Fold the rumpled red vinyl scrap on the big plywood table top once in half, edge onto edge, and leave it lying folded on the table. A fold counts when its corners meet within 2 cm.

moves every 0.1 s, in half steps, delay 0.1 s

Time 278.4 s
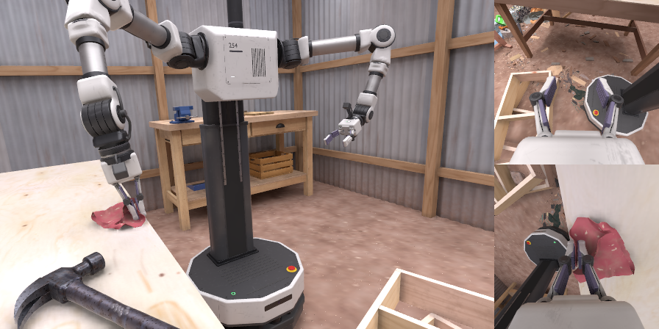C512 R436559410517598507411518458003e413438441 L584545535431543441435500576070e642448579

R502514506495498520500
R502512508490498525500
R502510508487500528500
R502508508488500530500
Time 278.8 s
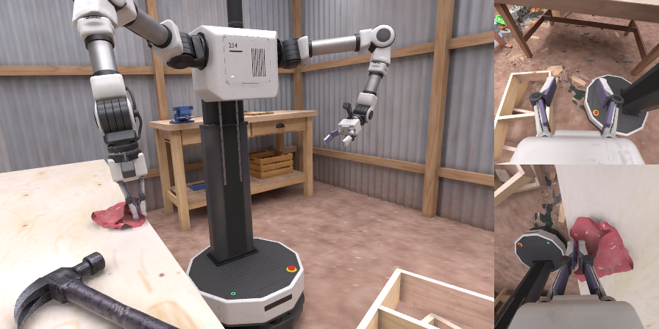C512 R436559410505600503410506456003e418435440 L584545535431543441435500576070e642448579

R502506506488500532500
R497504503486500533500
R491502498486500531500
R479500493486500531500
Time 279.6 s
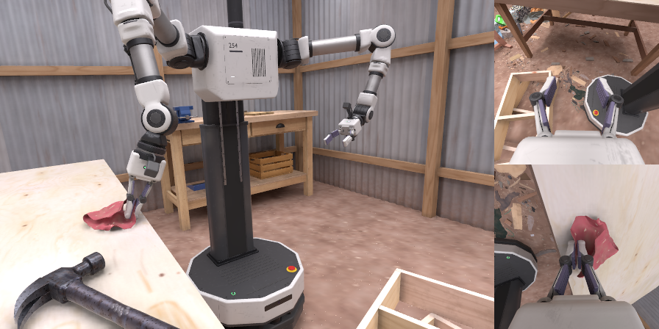C512 R432559409461591482418458460002e437435437 L584545535431543441435500576070e642448579

R469504484484498533500
R476504488484498533500
R483504492485498529500
R493502496488500518500
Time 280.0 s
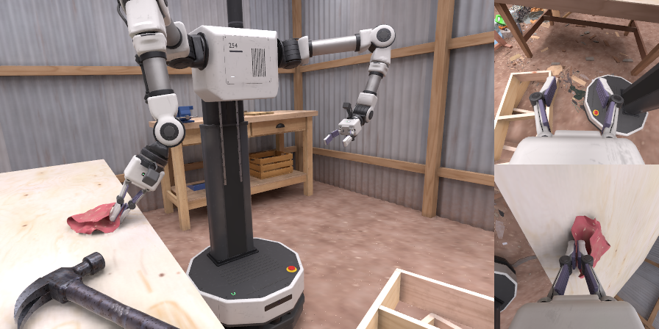C512 R425559406442577473431436466001e446442436 L584545535431543441435500576070e642447579

R496502499496500507500
hold
hold
R501500502497500505510
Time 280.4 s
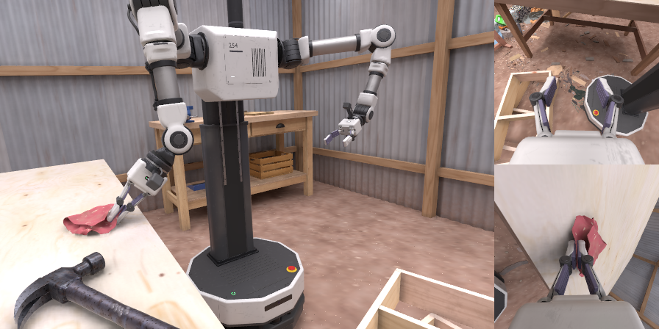C512 R425559405436571470437429469001e450445436 L584545535431543441435500576070e642447579

R505498503493500510508
R509496504490500515500
R512496505489500520503
R515492508492500517500
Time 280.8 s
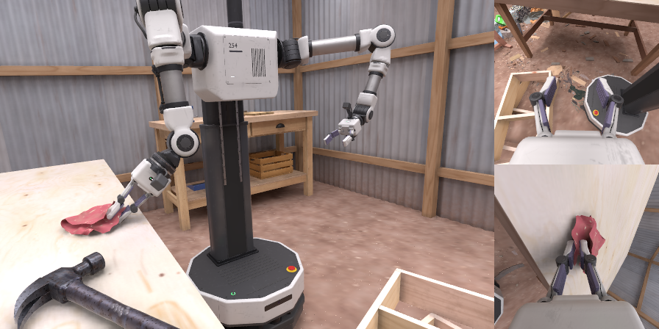C512 R426559406431564467442424472009e455447436 L584545535431543441435500576070e642448579

R520492511496500509505
R522492513
R525490514500500500503
R531488516
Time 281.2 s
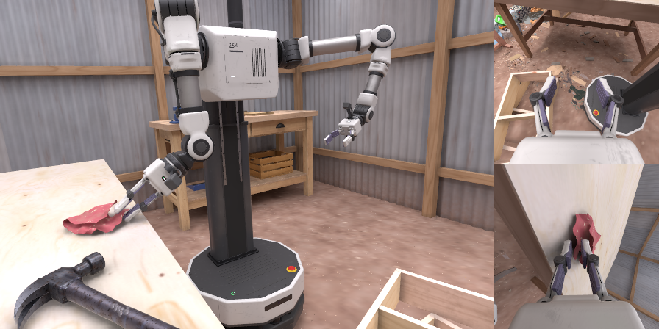C512 R430557408426557464448418475016e463449437 L584545535431543441435500576070e642448580

R534488518500500500509
R534488518
R531486516500500500514
R522488513
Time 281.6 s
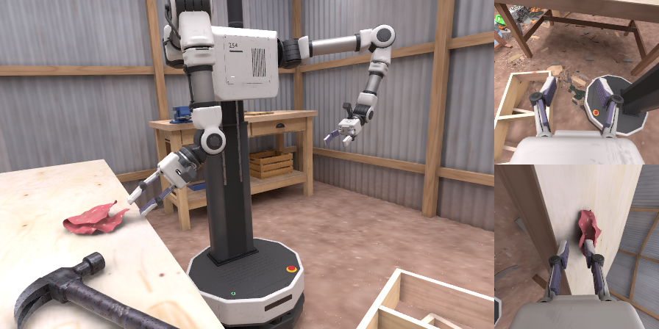C512 R438554411426557464449418475028e471446440 L584545535431543441435500576070e642448579

R512490507500500500513
R505494503
hold
hold
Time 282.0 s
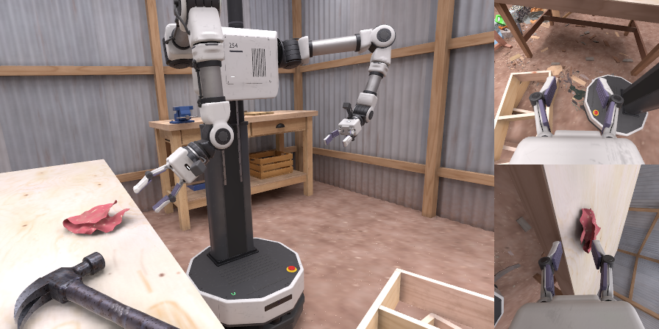C512 R442552413426557464449418475052e475444441 L584545535431543441435500576070e642447579

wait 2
R494498500499502502482
R487498499497502505470
R478504496496500507500
R469512492494500510476
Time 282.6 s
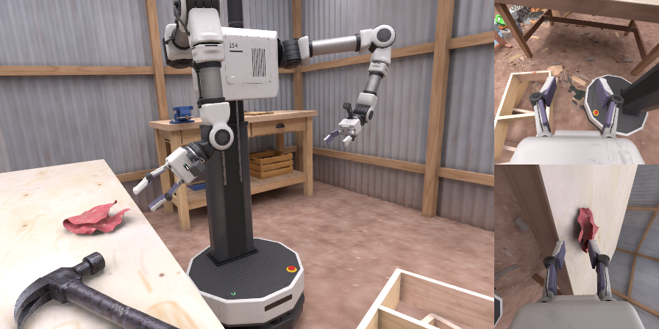C512 R440552413424554464451416477030e475444441 L584545535431543441435500576070e642447579

R464516489
R465516485499500502500
R465516485
R467514486
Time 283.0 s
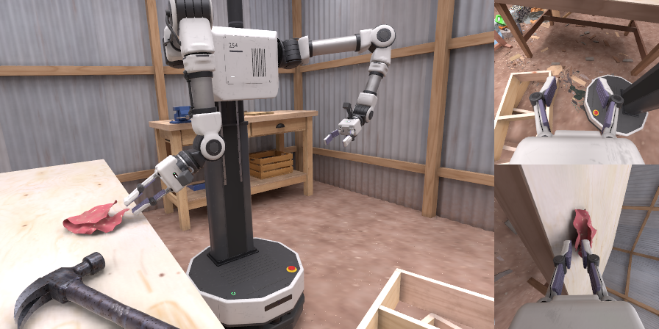C512 R433555410422551463454414478017e470449439 L584545535431543441435500576070e642447579

R474512489
R479510493
hold
R496502499500498500483
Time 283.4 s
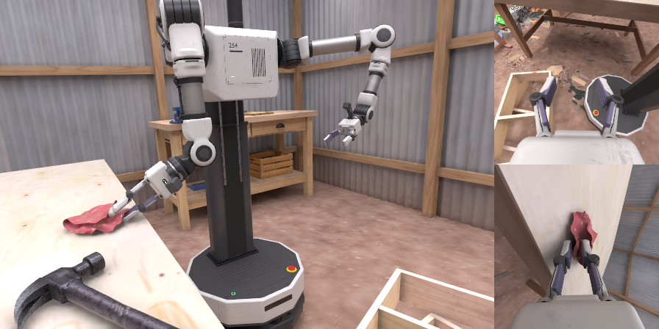C512 R428557408422551463454414478017e465452437 L584545535431543441435500576070e642448580

hold
R496502499
hold
hold
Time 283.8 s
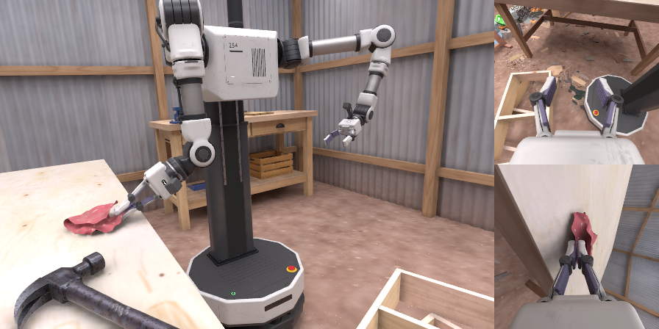C512 R428558407422550462455414478002e465453437 L584545535431543441435500576070e642448579

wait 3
R501500502
hold
R498500501
hold
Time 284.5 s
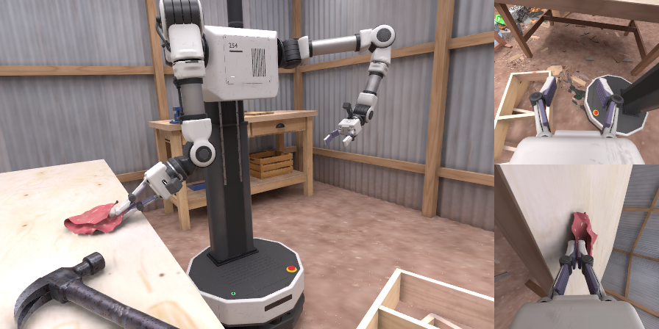C512 R428558408422550462455414478002e465453437 L584545535431543441435500576070e642448579

hold
R495502504505500488500
R490504509512500476500
R486504516516500469500
R483504521518502466500
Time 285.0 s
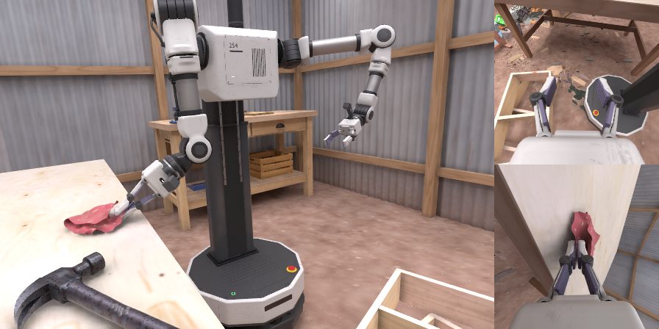C512 R428558408427558464448419475002e461449437 L584545535431543441435500576070e642448579

R482502524517502464500
R480502526517500464500
R478502527517500464500
R478502527517500464500
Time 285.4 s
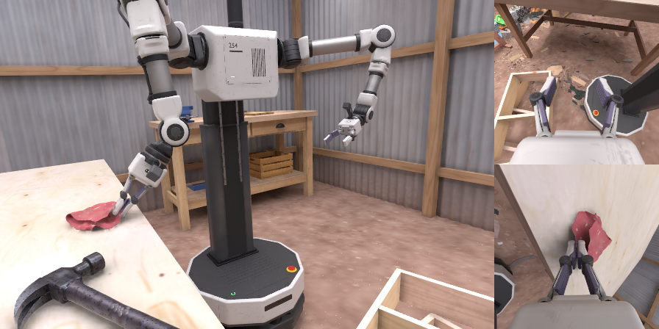C512 R424558413444579474429438466002e442439436 L584545535431543441435500576070e642448579

R480502526517500464500
R483502521516500467500
R486502516516500467500
R487504512518502466500
